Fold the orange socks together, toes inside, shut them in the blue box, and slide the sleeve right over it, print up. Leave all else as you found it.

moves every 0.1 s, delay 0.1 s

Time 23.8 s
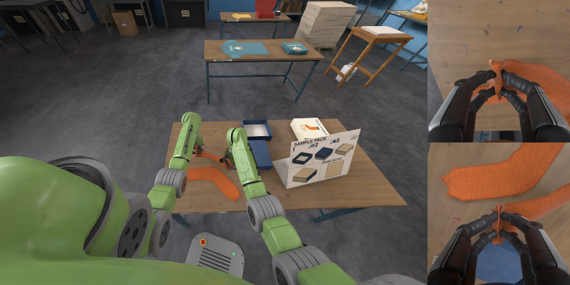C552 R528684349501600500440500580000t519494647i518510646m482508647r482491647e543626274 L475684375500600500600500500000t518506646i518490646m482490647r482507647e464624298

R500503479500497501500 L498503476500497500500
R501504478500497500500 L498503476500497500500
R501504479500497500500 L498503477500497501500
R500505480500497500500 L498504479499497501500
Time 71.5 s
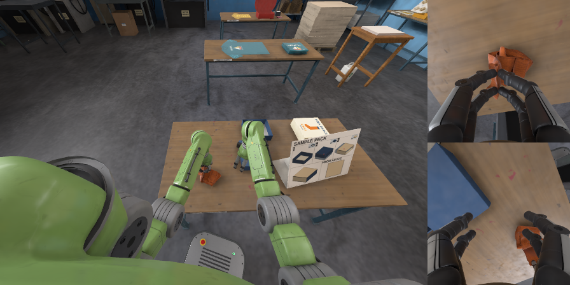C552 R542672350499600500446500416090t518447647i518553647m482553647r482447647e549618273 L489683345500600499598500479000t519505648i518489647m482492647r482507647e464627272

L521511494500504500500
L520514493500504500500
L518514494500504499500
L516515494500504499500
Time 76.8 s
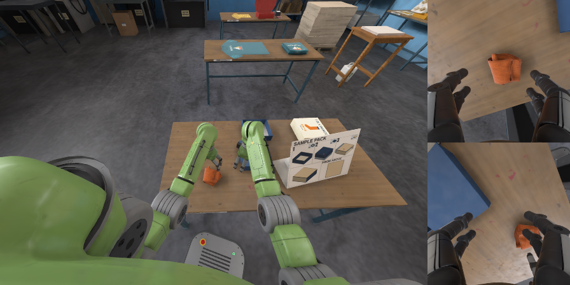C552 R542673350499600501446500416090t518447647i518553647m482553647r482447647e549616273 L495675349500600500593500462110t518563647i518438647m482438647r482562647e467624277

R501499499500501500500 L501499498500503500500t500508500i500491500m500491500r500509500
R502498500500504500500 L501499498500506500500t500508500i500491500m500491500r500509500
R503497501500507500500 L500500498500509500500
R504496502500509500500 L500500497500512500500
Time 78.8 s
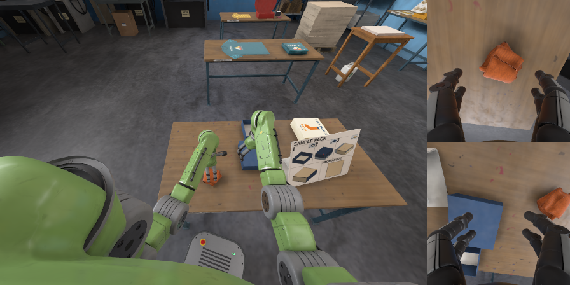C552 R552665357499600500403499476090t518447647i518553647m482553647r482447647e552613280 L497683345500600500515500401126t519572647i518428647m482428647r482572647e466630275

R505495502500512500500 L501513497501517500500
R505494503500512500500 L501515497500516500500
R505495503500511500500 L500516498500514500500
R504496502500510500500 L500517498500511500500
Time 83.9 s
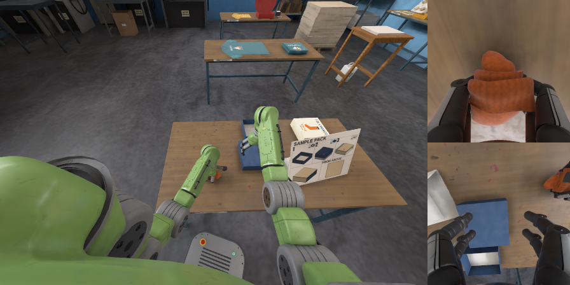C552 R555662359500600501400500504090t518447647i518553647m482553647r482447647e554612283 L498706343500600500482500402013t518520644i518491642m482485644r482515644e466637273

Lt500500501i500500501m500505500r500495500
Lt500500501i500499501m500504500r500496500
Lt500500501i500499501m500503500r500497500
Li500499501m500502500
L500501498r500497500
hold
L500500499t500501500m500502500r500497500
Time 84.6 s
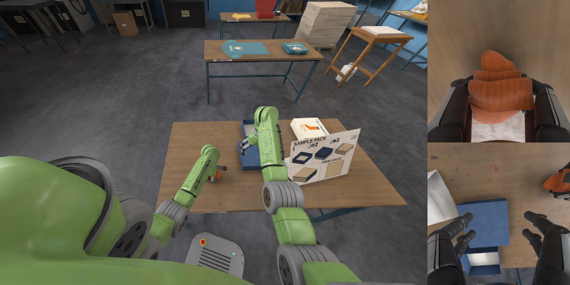C552 R556662359500600501400500504090t518447647i518553647m482553647r482447647e554612283 L498706344500600500482500402020t518523646i518486646m482483646r482517646e466637273

Li500500501
hold
Lr500497500
hold
Lr500498500
hold
Li500500499
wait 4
L500500498
hold
Lm500502499
hold
L500501499
hold
hold
L500500499
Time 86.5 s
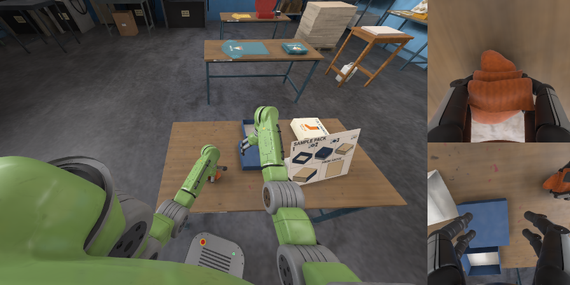C552 R556662359500600501400500504090t518447647i518553647m482553647r482447647e554612283 L498706344499600500482500402024t518524646i518485646m482481647r482517647e466637273

hold
Li500501500
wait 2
L500496499
L500493499
L500488499
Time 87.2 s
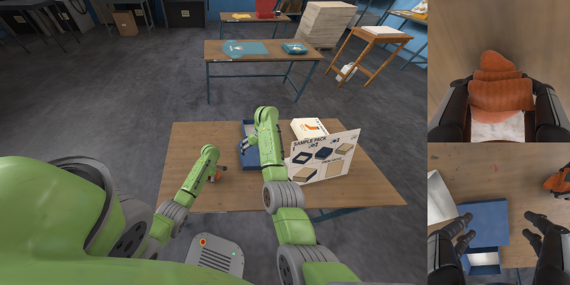C552 R556662359500600501400500504090t518447647i518553647m482553647r482447647e554612283 L498705343500600500482500402024t518524646i518484647m482481647r482517647e466637273

L500484499
L500480500
L500479500
L500479500500499500500
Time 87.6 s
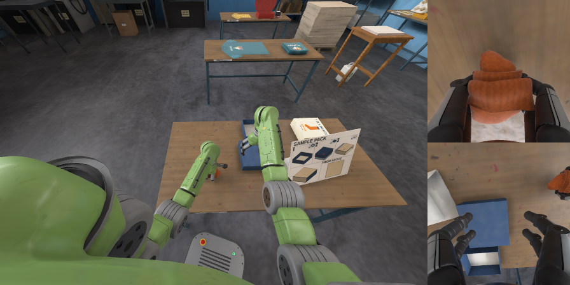C552 R555662359500600501400500504090t518447647i518553647m482553647r482447647e554612283 L498698343500600500482500402024t518524646i518484647m482481647r482518647e466636273

L499478501
L499478502500499500500
L499479503500498500500
L498478504
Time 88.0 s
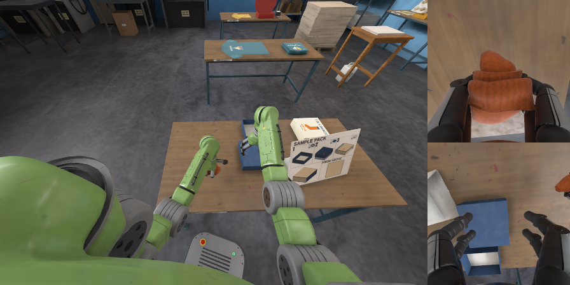C552 R555662359500600501400500504090t518447647i518553647m482553647r482447647e554612283 L497689344500600501484501401024t518524646i518484647m482481647r482518647e466633273

L497478504499499500500
L497481504499498501500
L498483504
L498487504500499500500
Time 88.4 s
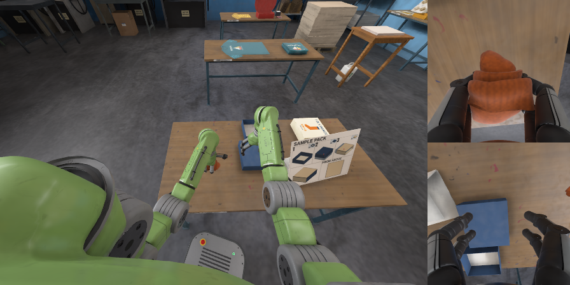C552 R555662359500600501400500504090t518447647i518553647m482553647r482447647e554612283 L496680347499600500486500401024t518524646i518484647m482481647r482518647e467630276

L498491503
L500495501
hold
hold
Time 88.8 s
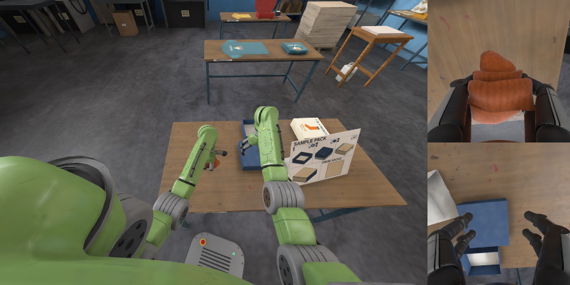C552 R555662359500600501400500504090t518447647i518553647m482553647r482447647e554612283 L496677348500600500487500401024t518524646i518484647m482481647r482518647e467628277

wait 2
B501499500
B503499500
L500499499 B505499500
B506498500
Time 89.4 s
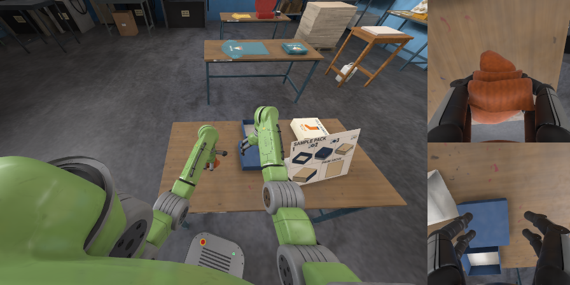C552 R556662359500600501400500504090t518447647i518553647m482553647r482447647e554612283 L496677348500600500487500401024t518524646i518484647m482481647r482518647e467628278

B507497500
B508497500
R501499498 B509497500
B509496500
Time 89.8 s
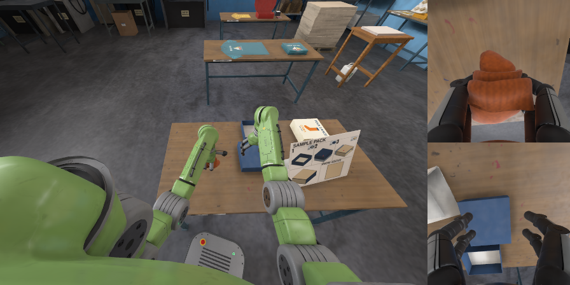C552 R556662359500600501400500504090t518447647i518553647m482553647r482447647e554612283 L496677348500600500487500401024t518524646i518484647m482481647r482518647e467628277

B509496500
B509496500
B510497500
B509497500
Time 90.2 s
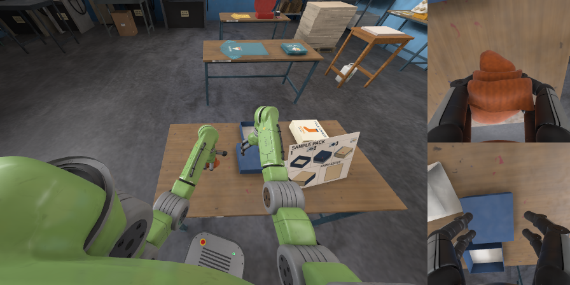C552 R556662359500600501400500504090t518447647i518553647m482553647r482447647e554612283 L496677348500600500487500401024t518524646i518484647m482481647r482518647e467628277

B508497500
B508497500
B507497500
B505498500
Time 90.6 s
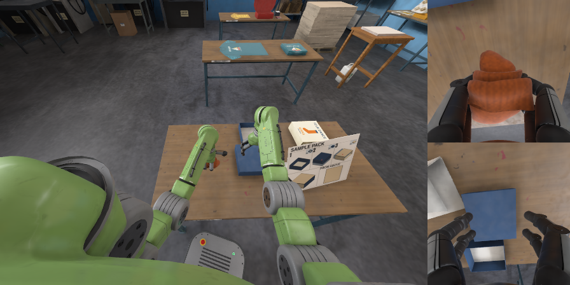C552 R556662359500600501400500504090t518447647i518553647m482553647r482447647e554612283 L496677348500600500487500401024t518524646i518484647m482481647r482518647e467628277

B504498500
hold
hold
B501500500
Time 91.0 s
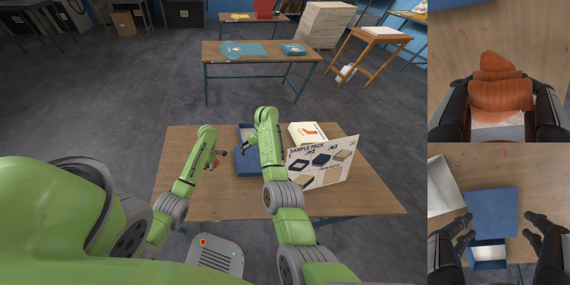C552 R556662359500600501400500504090t518447647i518553647m482553647r482447647e554612283 L496677348500600500487500401024t518524646i518484647m482481647r482518647e467628277

B502499500
B504499500
B505498500
B506498500
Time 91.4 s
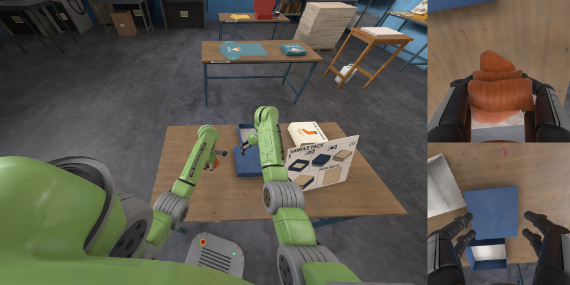C552 R556661359500600501400500504090t518447647i518553647m482553647r482447647e554612283 L496677348500600500487500401024t518524646i518484647m482481647r482518647e467628278

B507497500
B509497500
B509496500
B509496500
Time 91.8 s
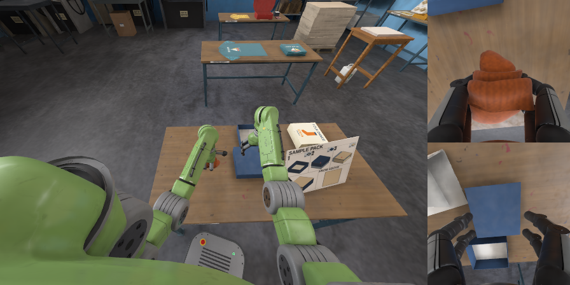C552 R556662359500600501400500504090t518447647i518553647m482553647r482447647e554612283 L496677348500600500487500401024t518524646i518484647m482481647r482518647e467628277

B509497500
B510497500
B510496500
B509496500
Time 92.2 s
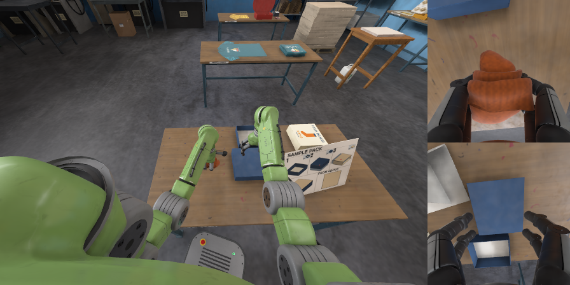C552 R556662359500600501400500504090t518447647i518553647m482553647r482447647e554612283 L496677348500600500487500401024t518524646i518484647m482481647r482518647e467628277

B508497500
B507498500
B506498500
B504498500
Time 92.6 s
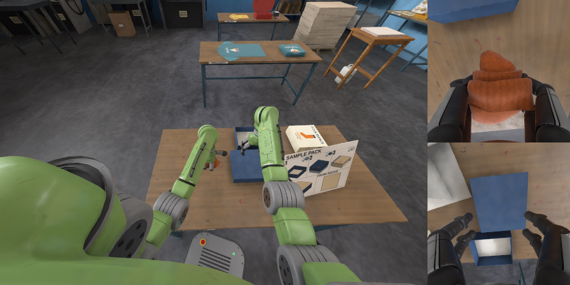C552 R555662359500600501400500504090t518447647i518553647m482553647r482447647e553612283 L496677348500600500487500401024t518524646i518484647m482481647r482518647e467628277

B503499500
hold
B501499500
B501499500
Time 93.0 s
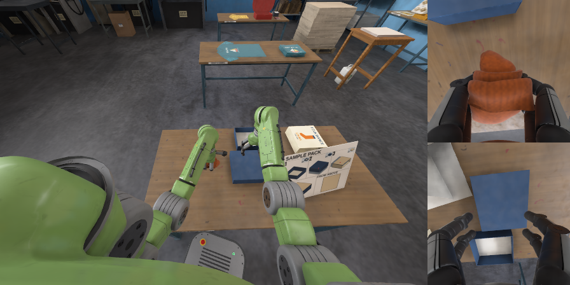C552 R556662359500600501400500504090t518447647i518553647m482553647r482447647e554612283 L496677348500600500487500401024t518524646i518484647m482481647r482518647e467628277

B503499500
B504499500
B506498500
B507497500
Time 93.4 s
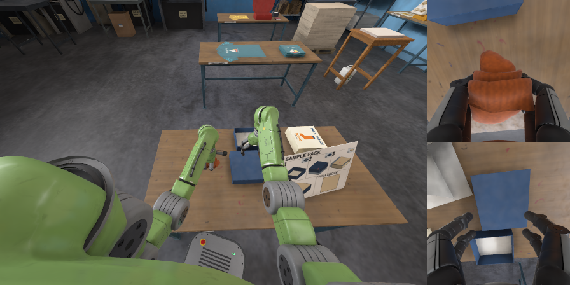C552 R556662359500600501400500504090t518447647i518553647m482553647r482447647e554612283 L496677348500600500487500401024t518524646i518484647m482481647r482518647e467628278

B508497500
B509497500
B509496500
B509496500
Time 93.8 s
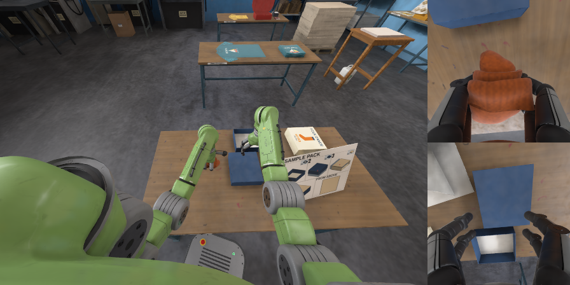C552 R556662359500600501400500504090t518447647i518553647m482553647r482447647e554612283 L496677348500600500487500401024t518524646i518484647m482481647r482518647e467628277

B510496500
B510497500
B509497500
B508497500
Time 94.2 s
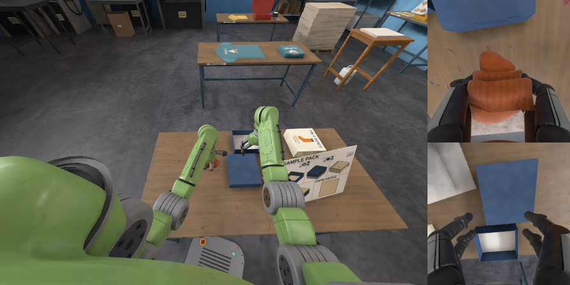C552 R556662359500600501400500504090t518447647i518553647m482553647r482447647e554612283 L496677348500600500487500401024t518524646i518484647m482481647r482518647e467628277

B507497500
B506497500
B505498500
B504498500
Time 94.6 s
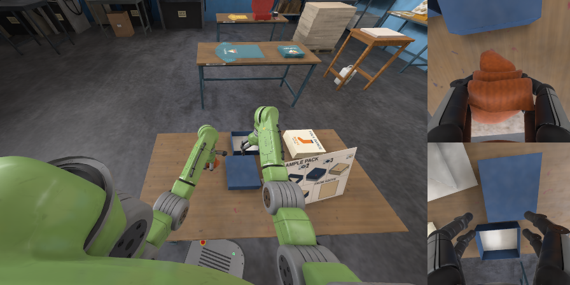C552 R556662359500600501400500504090t518447647i518553647m482553647r482447647e554612283 L496677348500600500487500401024t518524646i518484647m482481647r482518647e467628277

B503499500
hold
hold
B502499500
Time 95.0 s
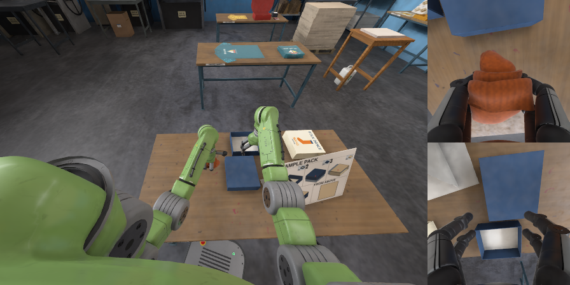C552 R555662359500600501400500504090t518447647i518553647m482553647r482447647e553612283 L496677348500600500487500401024t518524646i518484647m482481647r482518647e467628277

B504499500
B505498500
B506497500
B508497500
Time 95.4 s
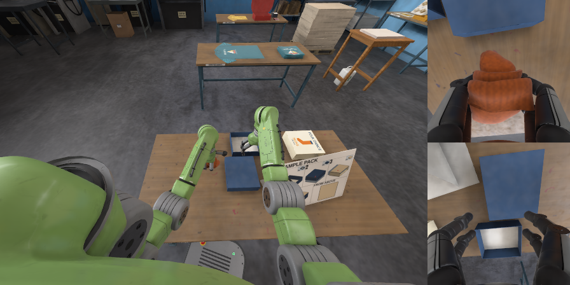C552 R556662359500600501400500504090t518447647i518553647m482553647r482447647e554612283 L496677348500600500487500401024t518524646i518484647m482481647r482518647e467628278

B509497500
B509497500
B509496500
B510496500
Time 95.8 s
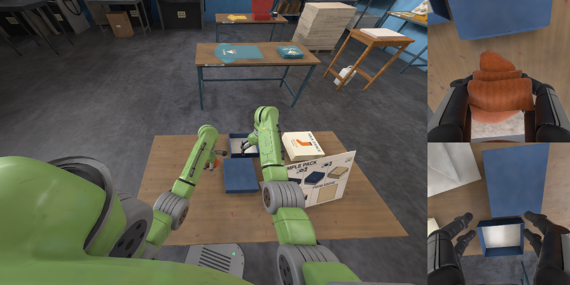C552 R556662359500600501400500504090t518447647i518553647m482553647r482447647e554612283 L496677348500600500487500401024t518524646i518484647m482481647r482518647e467628277

B510496500
B509497500
B508497500
B508497500
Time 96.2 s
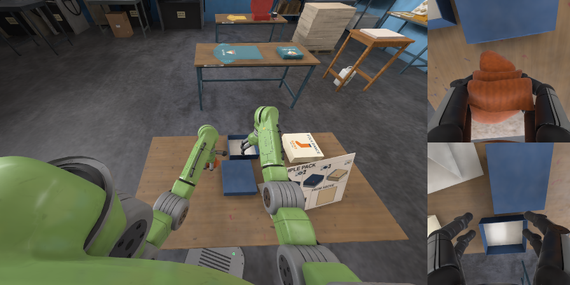C552 R556662359500600501400500504090t518447647i518553647m482553647r482447647e554612283 L496677348500600500487500401024t518524646i518484647m482481647r482518647e467628277

B507497500
B505498500
B504498500
B503499500
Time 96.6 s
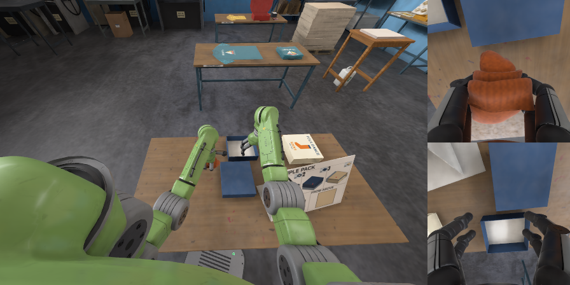C552 R556662359500600501400500504090t518447647i518553647m482553647r482447647e554612283 L496677348500600500487500401024t518524646i518484647m482481647r482518647e467628277

hold
hold
B502499500
B504498500
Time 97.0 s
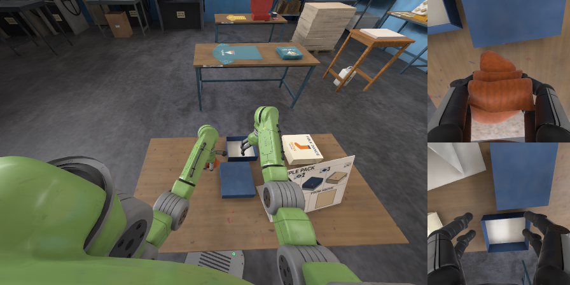C552 R556662359500600501400500504090t518447647i518553647m482553647r482447647e554612283 L496677348500600500487500401024t518524646i518484647m482481647r482518647e467628277

B505498500
B506498500
B507497500
B508497500
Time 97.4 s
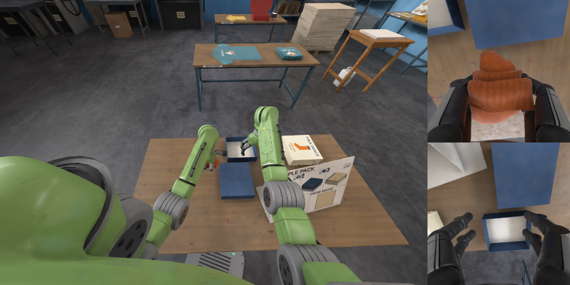C552 R556662359500600501400500504090t518447647i518553647m482553647r482447647e554612283 L496677348500600500487500401024t518524646i518484647m482481647r482518647e467628278

B509497500
B510496500
B510496500
B509497500
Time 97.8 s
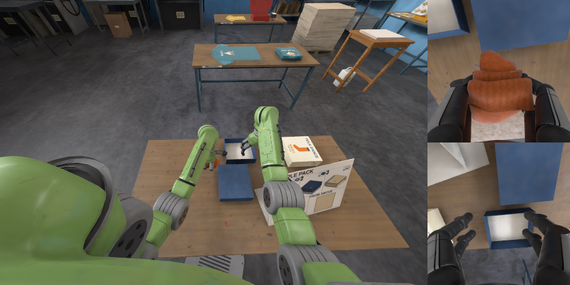C552 R556662359500600501400500504090t518447647i518553647m482553647r482447647e554612283 L496677348500600500487500401024t518524646i518484647m482481647r482518647e467628277

B509497500
B509496500
B508497500
B507497500
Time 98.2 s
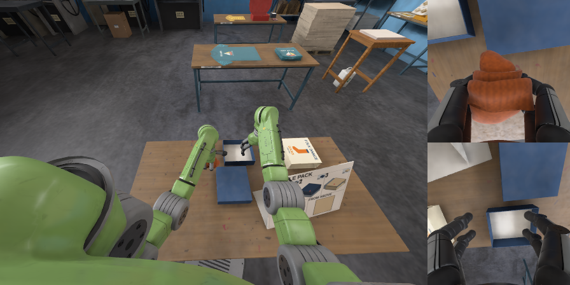C552 R556662359500600501400500504090t518447647i518553647m482553647r482447647e554612283 L496677348500600500487500401024t518524646i518484647m482481647r482518647e467628277

B506498500
B504498500
B503499500
hold
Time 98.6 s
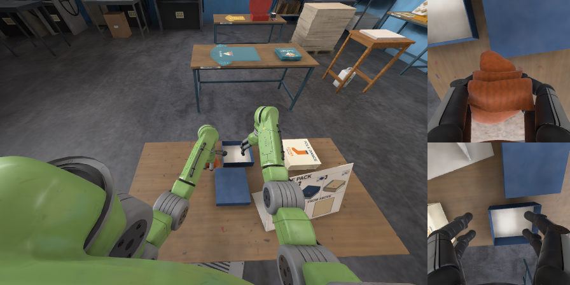C552 R555662359500600501400500504090t518447647i518553647m482553647r482447647e553612283 L496677348500600500487500401024t518524646i518484647m482481647r482518647e467628277

hold
B502499500
B505498500
B508497500
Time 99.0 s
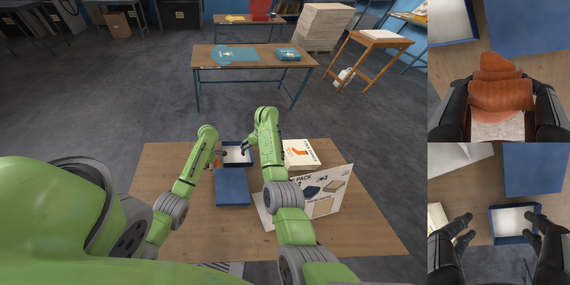C552 R556662359500600501400500504090t518447647i518553647m482553647r482447647e554612283 L496677348500600500487500401024t518524646i518484647m482481647r482518647e467628277

B509497500
B508497500
B507497500
R499498497500500500500 B506497500
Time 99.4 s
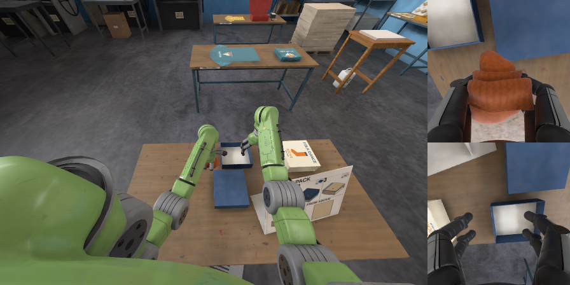C552 R556662359500600500400500504090t518447647i518553647m482553647r482447647e553612283 L496677348500600500487500401024t518524646i518484647m482481647r482518647e467628277

B504498500
hold
hold
hold
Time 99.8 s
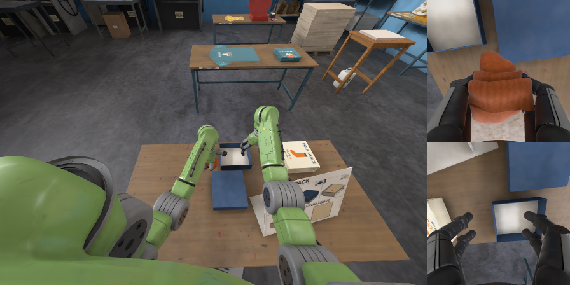C552 R555662359500600500400500504090t518447647i518553647m482553647r482447647e553612283 L496677348500600500487500401024t518524646i518484647m482481647r482518647e467628277

hold
hold
R505500499 L504499502
R510500499 L508499506500499500500
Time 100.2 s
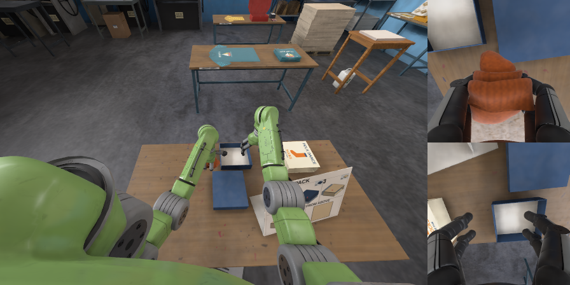C552 R556662359500600500400500504090t518447647i518553647m482553647r482447647e554612283 L496677348500600500487500401024t518524646i518484647m482481647r482518647e467628277

R516499500 L513499510
R522499500 L518499514500498500500
R526500500 L522499517500497500500
R528500500 L524499518501497500500
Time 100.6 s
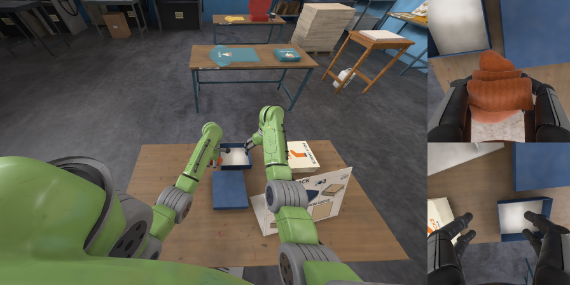C552 R562662359500600500400500504090t518447647i518553647m482553647r482447647e557612284 L501677353500600499489499401024t518524646i518484647m482481647r482518647e470626283

R529500500 L524499518
R529500498 L523498518501498500500
R529500498 L523498518501497499500
R528500499 L524498517501497499500
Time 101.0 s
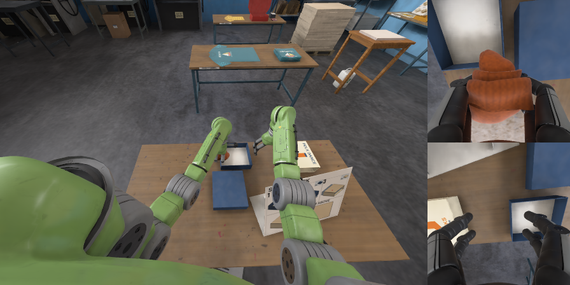C552 R574662360500600500400500504090t518447647i518553647m482553647r482447647e562611284 L511677361499600500493499400024t518524646i518484647m482481647r482518647e477623292

R528500499 L524499517501497498500
R528500498 L525500518502497497500
R529501497 L526504519503497495500
R530501496501500499500 L528508518504497494500
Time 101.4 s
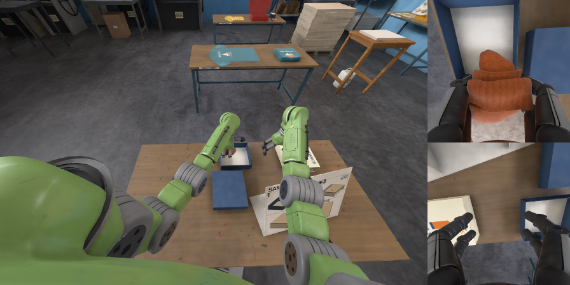C552 R587663360500600500400500504090t518447647i518553647m482553647r482447647e567609285 L522678369501600500497500400024t518524646i518484647m482481647r482518647e483618301

R533501496502500499500 L523511515505497494500
R535502494502501499500 L517514511505497494500
R536501493502501499500 L510518506504498495500
R536501493502500499500 L504523502502499497500
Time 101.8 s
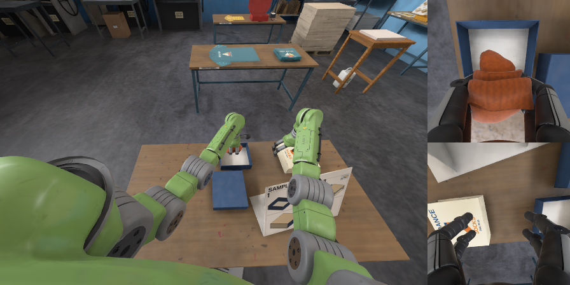C552 R601664358500600502400500504090t518447647i518553647m482553647r482447647e573609285 L532682376509599505502505400024t518524646i518484647m482481647r482518647e487617306

R532502494502500499500 L501529500
R528501495502500499500 L499532499
R521501495502500499500 L499530498
R514500496502500498500 L498525498
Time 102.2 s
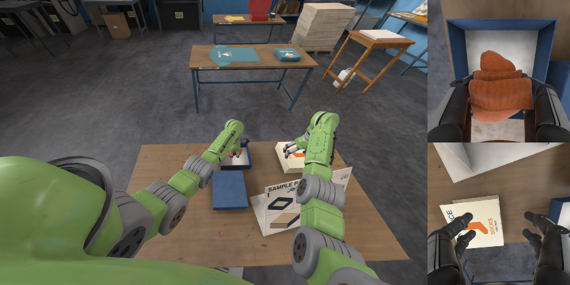C552 R616665356501600505400501504090t518447647i518553647m482553647r482447647e580608284 L534694378511599507503506400024t518524646i518484647m482481647r482518647e488618307

R507500497 L498518499
R502499497501500499500 L498511499
L498506499
hold
